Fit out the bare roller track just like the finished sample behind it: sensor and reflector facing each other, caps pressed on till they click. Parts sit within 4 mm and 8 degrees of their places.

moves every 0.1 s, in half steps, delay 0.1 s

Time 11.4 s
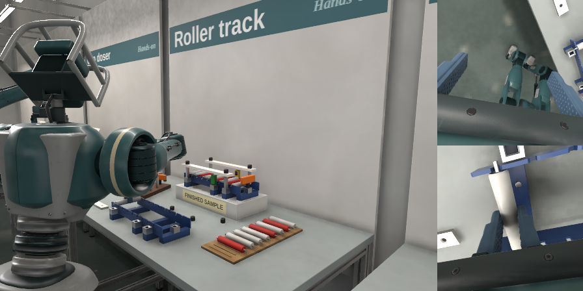C508 R405606578499600500568500426021e460538529 L331535570500600500600500500110e278511526

hold
R500504500501500498500
hold
hold
R500500500500500500500
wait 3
R500500500500500500510
R500500500500500500507
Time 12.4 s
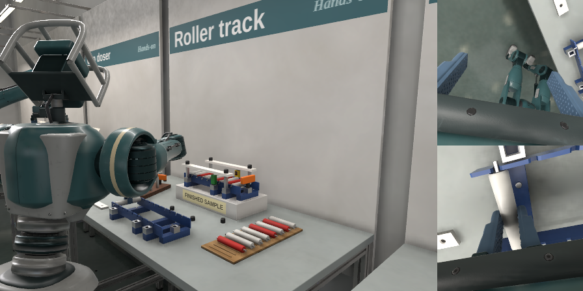C508 R405606578499600500568500426021e460538529 L331535570500600500600500500110e278511526

hold
hold
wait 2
R500484500
R501466498
R501434498
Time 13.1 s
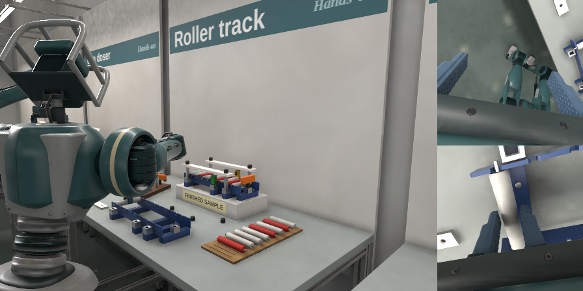C508 R405605578499600499568500427028e460538529 L331535570500600500600500500110e278511526

R506416494500502500500
R533424478501514498500
R564452457498526499503
R585482446498532499500
R592502439500536500500
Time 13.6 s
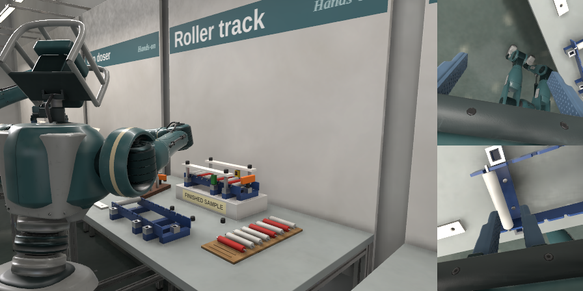C508 R413588572500600500558500419031e475527524 L331535570500600500600500500110e278511526

R591512437500536500500
R593516438497538501500
R594516438497538501500
R593516438498536499500
R593516438498536499500e579498428
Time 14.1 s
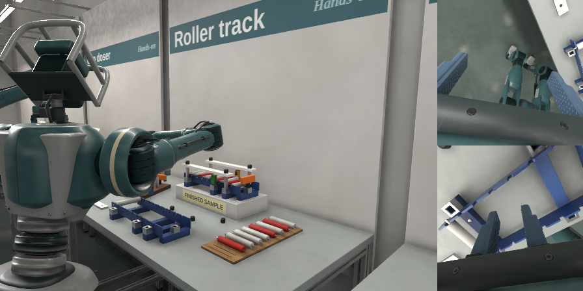C508 R437591556499600500529500404031e500528510 L331535570500600500600500500110e278511526

R592516439498538499500
R592516439500538500500
R592514439500536500500
R593514438498536499500
R593514438498536499500
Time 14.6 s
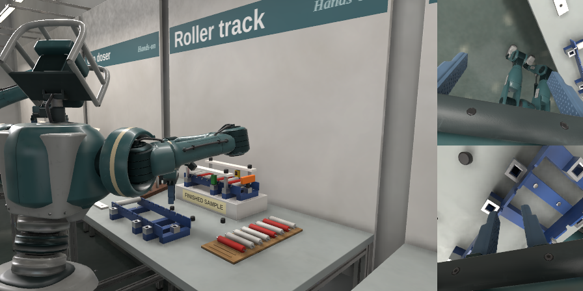C508 R459594541499600500500500400031e514529492 L331535570500600500600500500110e278511526

R591514437498536499500
R590514439500536500500
R590514439500536500500
R592514439498536499500
R592514439498536499500
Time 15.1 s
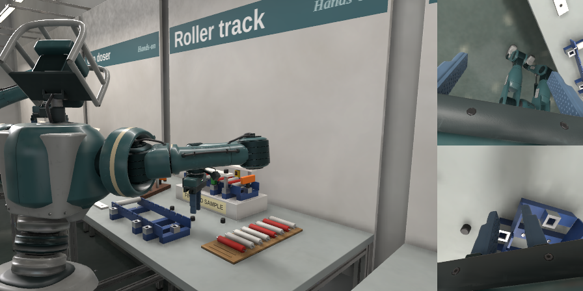C508 R482598525499600500467500406031e525534463 L331535570500600500600500500110e278511526

R592514439500536500500
R592514439500536500500
R592514439498536499500
R589516443498534499500
R581518446498532499500
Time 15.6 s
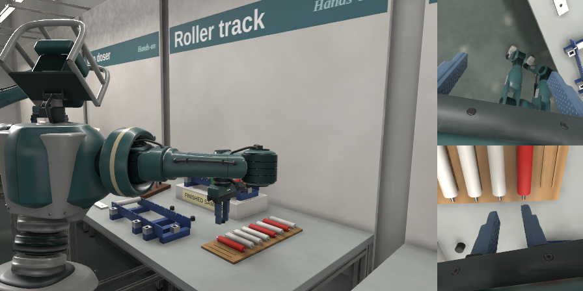C508 R509602507499600500436499423031e523539432 L331535570500600500600500500110e278511526

R553524464500522500500
R525528483
R508520496
hold
hold
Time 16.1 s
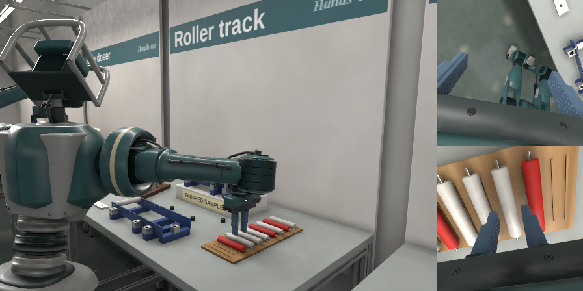C508 R518607501499600500427499432031e522539427 L331535570500600500600500500110e278511526

hold
R499514502499502497500
R499528502
R499536502
R500534500
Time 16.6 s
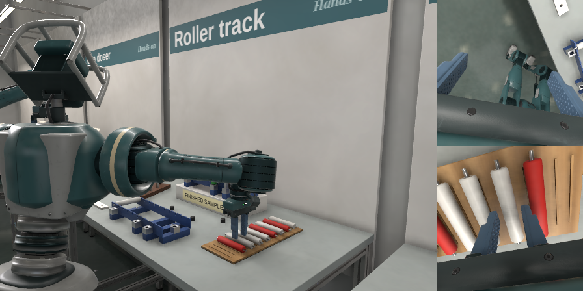C508 R518611501500600499426499433031e522539429 L331535570500600500600500500110e278511526

R498522499
hold
R500500500
R500500500500500500469
hold
hold
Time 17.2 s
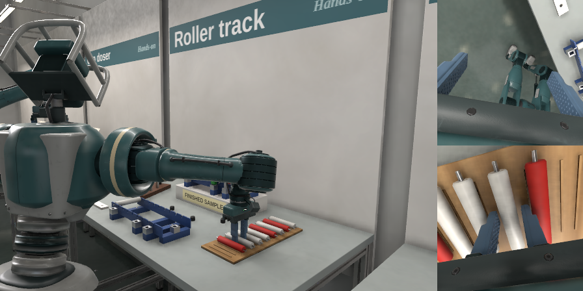C508 R518614501500600499426499433030e522539429 L331535570500600500600500500110e278511526

hold
hold
hold
R497482501500498500500
R492464504500496500500
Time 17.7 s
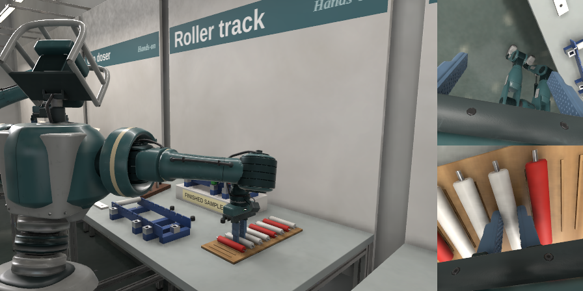C508 R518614501500600499426499433021e522539429 L331535570500600500600500500110e278511526

R475440517500490500500
R452428532500480500500
R428440546500470500500
R414462556500464500500
R406480562500460500500
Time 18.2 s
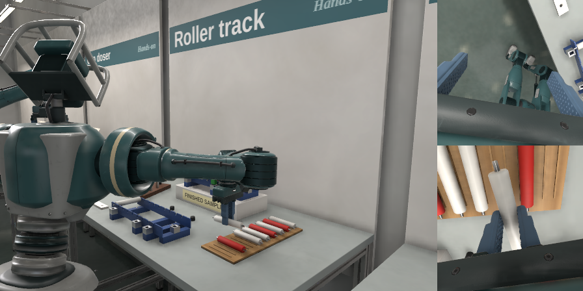C508 R506600509500600499439500421021e524538434 L331535570500600500600500500110e278511526

R403488563500460500500
R401492562499460502500e501486609
R404494561499458502500e490482616
R406494562500458500500
R403494563502460501500
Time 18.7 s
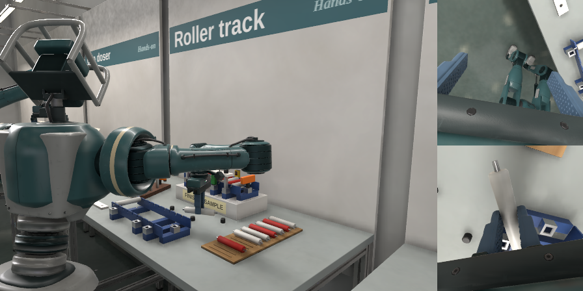C508 R482597525500600499472499404021e525535462 L331535570500600500600500500110e278511526

R403492563501460503500
R404494561501460503500
R404494561502460501500
R403494563502460501500e436490602
R403494563500458500500
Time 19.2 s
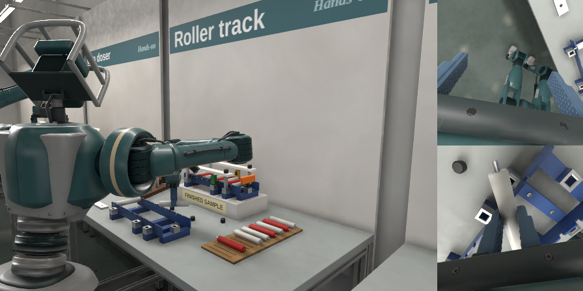C508 R456596541500600499508499400021e515534491 L331535570500600500600500500110e278511526

R403492563500458500500
R404494561502460501500
R404494561502460501500
R404492561502460501500
R406494562502460501500
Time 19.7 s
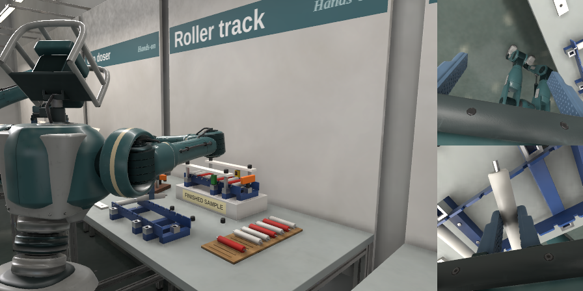C508 R429594559500600499547499412021e490533518 L331535570500600500600500500110e278511526

R408506561502462501500
R416520555500466500500
R444532537500476500500
R474534518502488501500
R495522507
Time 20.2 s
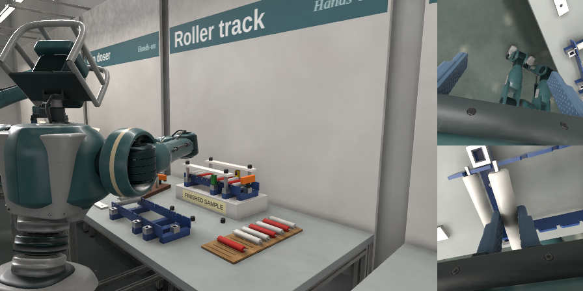C508 R411599571500600499568499426021e471537527 L331535570500600500600500500110e278511526

hold
R500500500500500500500
hold
hold
R502504501
R502508501
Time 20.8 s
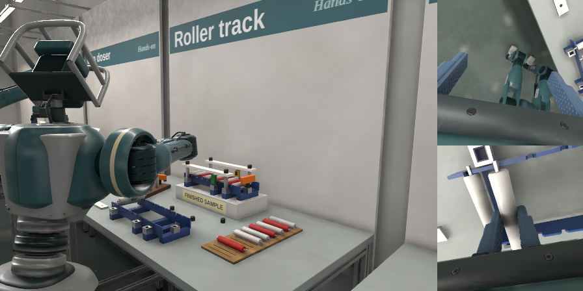C508 R411600571500600500568500427021e471538527 L331535570500600500600500500110e278511526

R500512500
R501510498
R501510498
R500510500
R500512500
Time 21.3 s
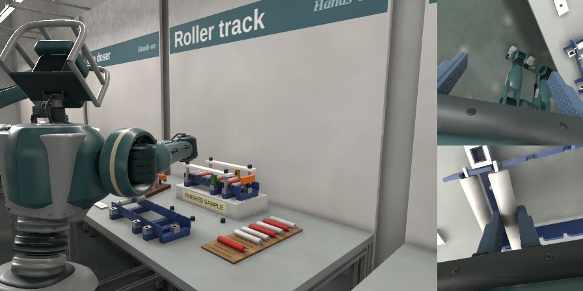C508 R411603571500600499568500426021e471539527 L331535570500600500600500500110e278511526

R500510500
R500510500
R499510502
R500510500
R500508500
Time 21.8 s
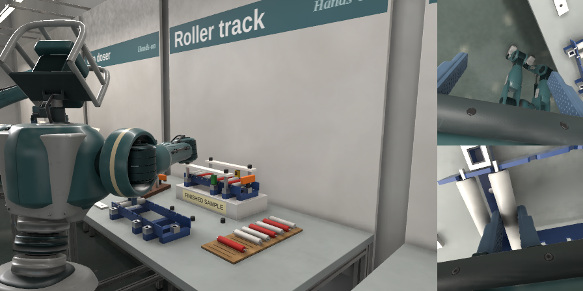C508 R411606571500600500568500426021e470541527 L331535570500600500600500500110e278511526

hold
R500504500
hold
hold
R500500500
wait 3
R500500500500500500510
R500500500500500500507
hold
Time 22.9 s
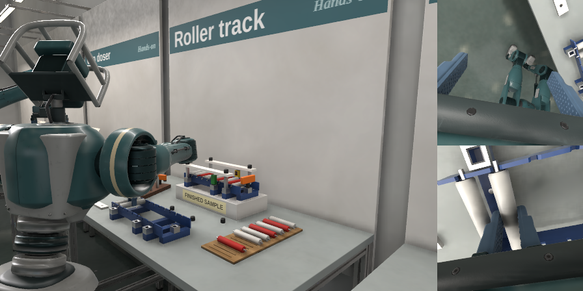C508 R411606571500600500568500426026e470541527 L331535570500600500600500500110e278511526

hold
hold
hold
R500484500
R500464500
R503434499
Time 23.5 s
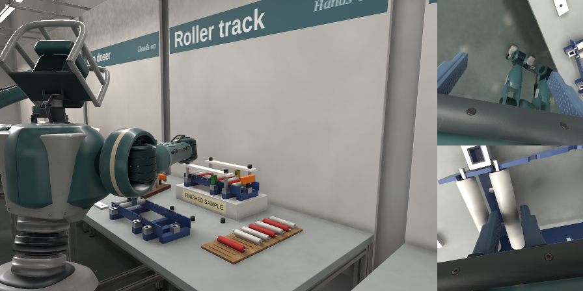C508 R411603571500600499568500426028e471539527 L331535570500600500600500500110e278511526

R508414494500504500500
R533426474500516500500
R563456450500528500503
R584486439500536500500
R589504434500540500500
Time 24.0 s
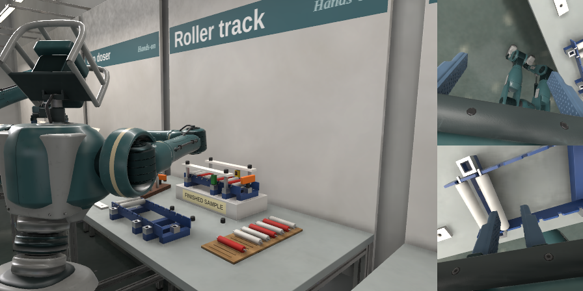C508 R420588564500600500557500418031e479532523 L331535570500600500600500500110e278511526

R588514434498540499500
R588516432497540501500
R588518432497540501500
R588518432498540499500
R588518434498540499500
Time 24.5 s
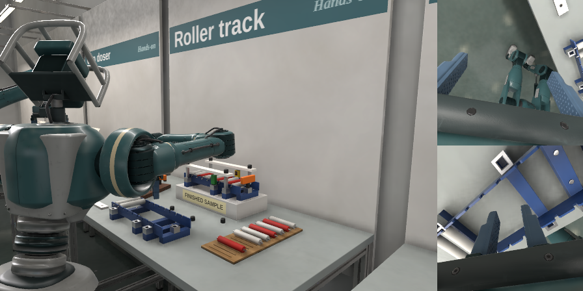C508 R442591547499600500525500403031e503532507 L331535570500600500600500500110e278511526

R588516434498540499500e570504406
R588516432500540500500e562500399
R588514434500538500500
R588516434498538499500
R588516434498540499500
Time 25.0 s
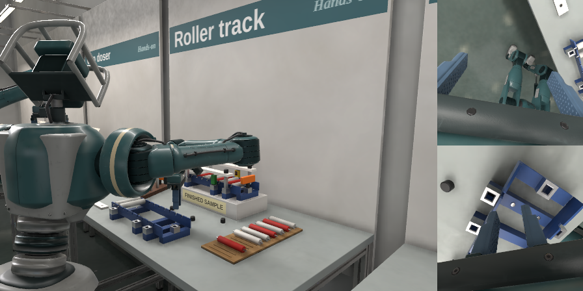C508 R467595528499600500486500401031e522535476 L331535570500600500600500500110e278511526

R588516434498540499500
R588516434498540499500
R588516434500538500500
R585514435500538500500
R587514436498540499500
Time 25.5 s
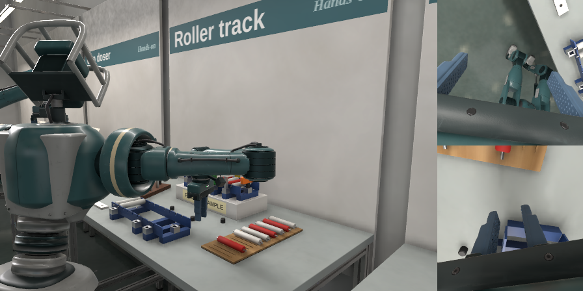C508 R490600510499600500452500412031e525538444 L331535570500600500600500500110e278511526

R587514436498540499500
R585518435498538499500
R579520441500534500500
R553524459500522500500
R526526482500510500500
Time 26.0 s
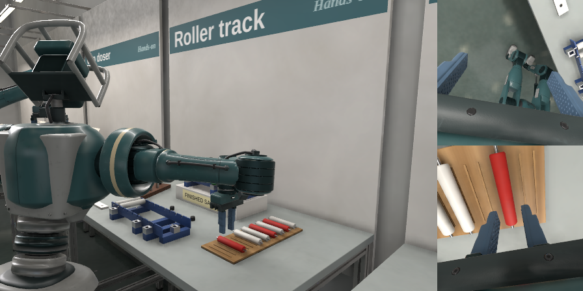C508 R509604495499600500428499430031e520539423 L331535570500600500600500500110e278511526

R508518496
R502508501
hold
hold
R500514500499502497500
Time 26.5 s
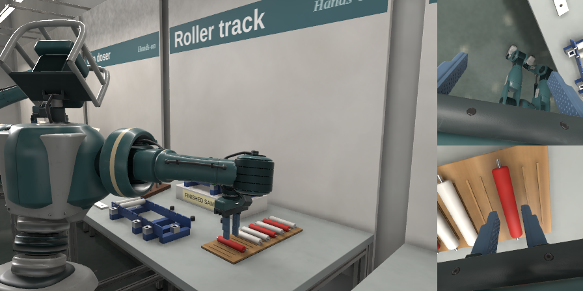C508 R511607494499600500427499432031e519539421 L331535570500600500600500500110e278511526

R500528500
R499536502
R502534501
R500522500
hold
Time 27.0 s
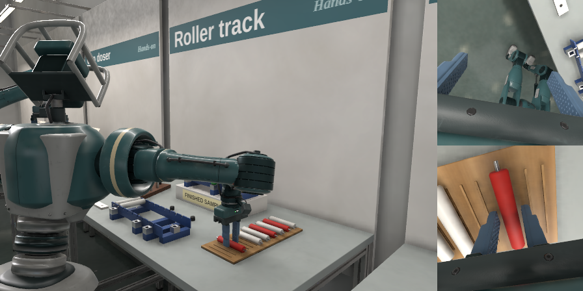C508 R511614494500600499426499432031e520539423 L331535570500600500600500500110e278511526

hold
R500500500500500500469
hold
hold
hold
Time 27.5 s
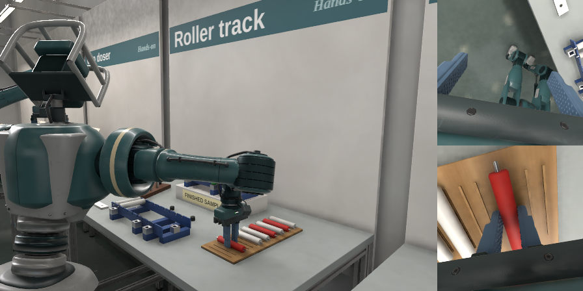C508 R511614494500600499426499432021e520539423 L331535570500600500600500500110e278511526

hold
hold
R497482501e496506492
R494464504500498500500
R477440517500488500500
R454428532500478500500
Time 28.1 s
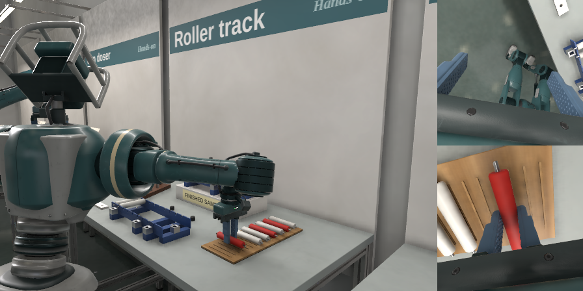C508 R510609495500600499427500432021e520539422 L331535570500600500600500500110e278512526

R434438548500468500500
R422462557500464500500
R418480562500460500500e523490602
R416490561499460502500e516484610 Le499494497
R416492561499460502500
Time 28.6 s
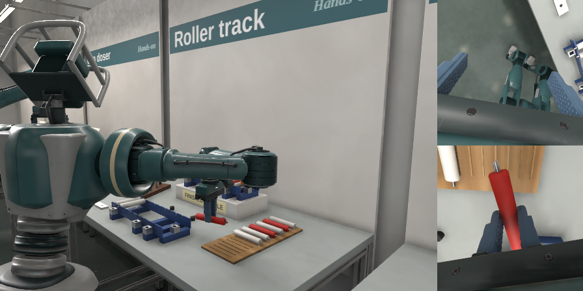C508 R492598509500600499451500413021e525539439 L331535570500600500600500500110e278511526

R416494561500460500500
R416494561502458501500
R416494561502460501500
R416492563501460503500
R416494563500460500500
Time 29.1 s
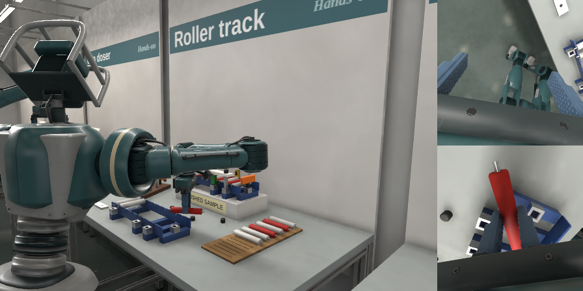C508 R470596525500600499486499401021e524536470 L331535570500600500600500500110e278511526

R416494561500460500500e453488606
R416494561500460500500
R416492561502460501500
R416492561501460503500
R416492561501460503500
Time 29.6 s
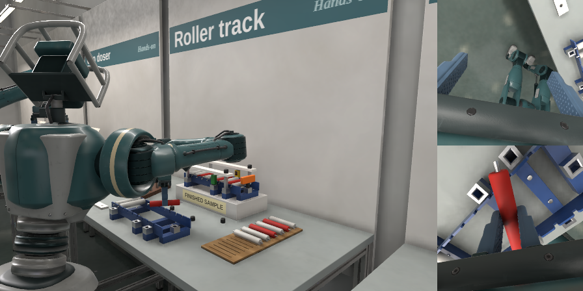C508 R448595541500600499522499403021e511534497 L331535570500600500600500500110e278511526

R416494561500460500500
R416494561502460501500
R416496561502460501500
R419506560502460501500
R427520555502464501500
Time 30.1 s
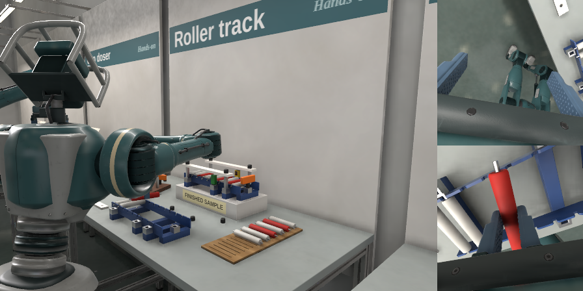C508 R424594559500600499559499419021e487535519 L331535570500600500600500500110e278511526

R450530537502476501500
R478534520502488501500
R495524507
hold
hold
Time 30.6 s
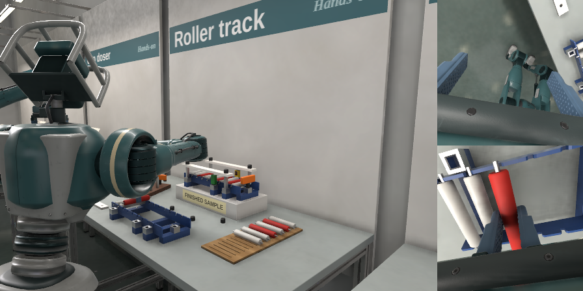C508 R417600564499600500568500427021e480538523 L331535570500600500600500500110e278511526

hold
R500502500
R501506498
R501508498
R501510498
R500510500498500499500
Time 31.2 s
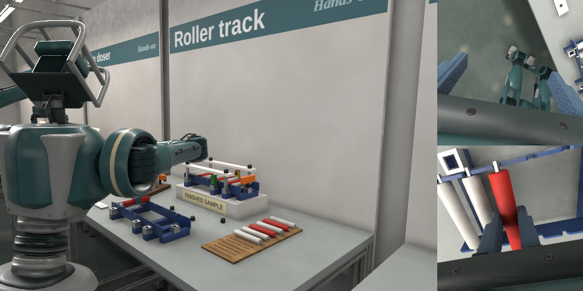C508 R417602564499600500568500427021e480539523 L331535570500600500600500500110e278511526

R500510500
R500510500
R502510501
R502510501
R500510500
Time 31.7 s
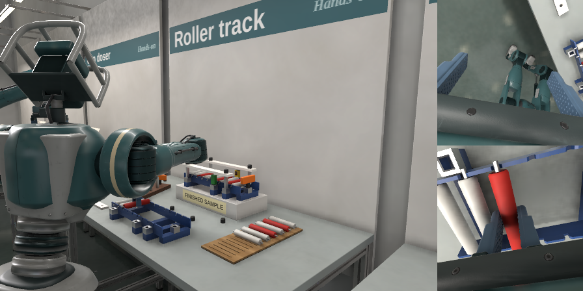C508 R418604564500600499568499427021e480540523 L331535570500600500600500500110e278511526

R500510500
R500510500
R500508500
hold
R500502500500500500500
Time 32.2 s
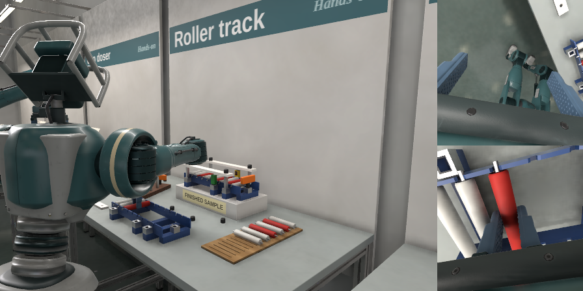C508 R418606564500600499568499426021e479541523 L331535570500600500600500500110e278511526

hold
hold
R500502500500500500510
R500502500500500500507
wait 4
R500484500
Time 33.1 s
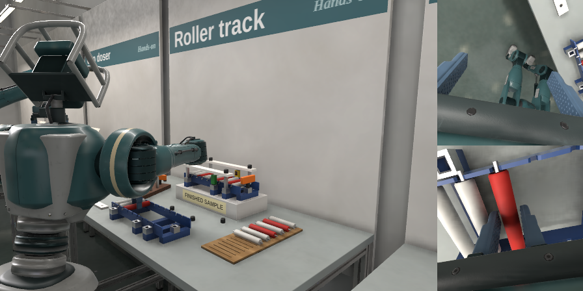C508 R418606564500600499568499426028e479541523 L331535570500600500600500500110e278511526

R500462500e502474501
R501430498e503454499
R508412494500504500500e511450493
R536426481500516500500
R568456465500528500503
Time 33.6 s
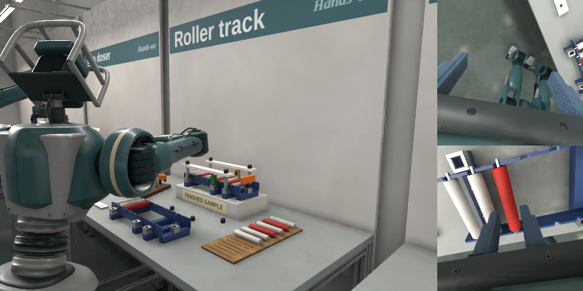C508 R420590562500600500564500423028e483532521 L331535570500600500600500500110e278511526

R590486456500536500500
R594504451500538500500
R594514451498540499500
R594516451498540499500
R595516453498538499500
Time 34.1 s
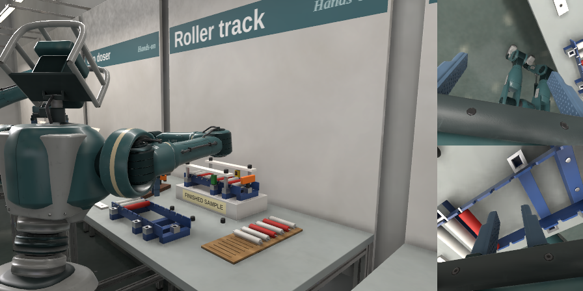C508 R444590550500600500535500406031e504532505 L331535570500600500600500500110e278511526

R596516452500538500500
R594516451500540500500
R594514451500540500500e554502409
R593514453498538499500
R593514453498538499500
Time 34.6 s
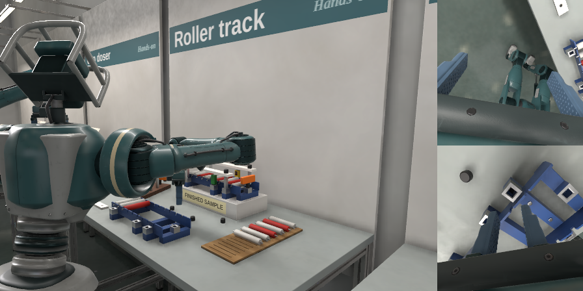C508 R469594537500600500500500400031e520534482 L331535570500600500600500500110e278511526

R593516453497538501500
R593516453500538500500
R593514453500538500500
R594514451500540500500
R596514452498540499500
